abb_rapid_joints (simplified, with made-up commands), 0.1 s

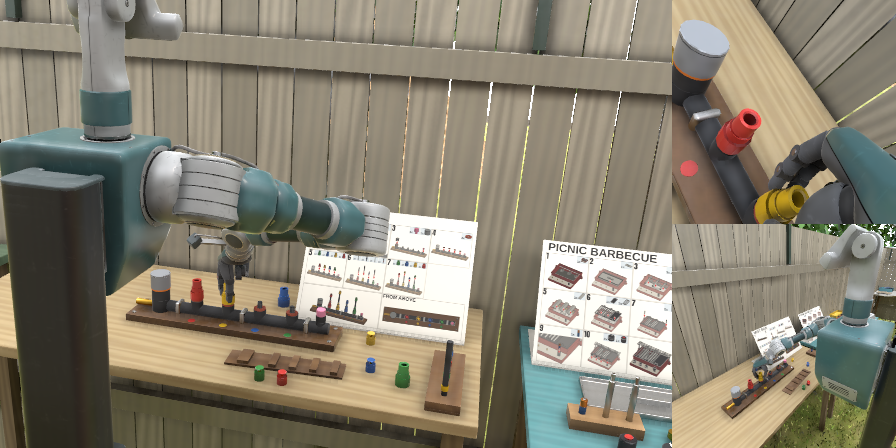R joints 66 39 -93 106 37 -51 53, 525 -13 86, 0 0 -100, 86 51 0, 22, tips 14 27 124, 24 63 125, 5 65 125, -10 43 56, -22 42 51. Torso joints 819. Base. Camera -869 -568 745, 93 20 -30, 22 -97 5
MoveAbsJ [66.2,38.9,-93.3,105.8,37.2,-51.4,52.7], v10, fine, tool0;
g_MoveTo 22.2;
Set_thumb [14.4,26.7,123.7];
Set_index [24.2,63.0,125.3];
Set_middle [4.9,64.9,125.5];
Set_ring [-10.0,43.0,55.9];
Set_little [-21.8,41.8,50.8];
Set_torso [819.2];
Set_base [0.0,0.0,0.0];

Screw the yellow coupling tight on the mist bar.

MoveAbsJ [64.6,37.0,-91.8,107.1,31.8,-60.1,63.5], v80, fine, tool0;
g_MoveTo 7.6;
Set_thumb [19.4,51.4,115.2];
Set_index [21.2,47.9,120.3];
Set_middle [5.2,51.6,120.1];
Set_ring [-10.2,43.3,55.8];
Set_little [-21.1,40.9,51.5];
Set_base [0.0,0.1,0.0];
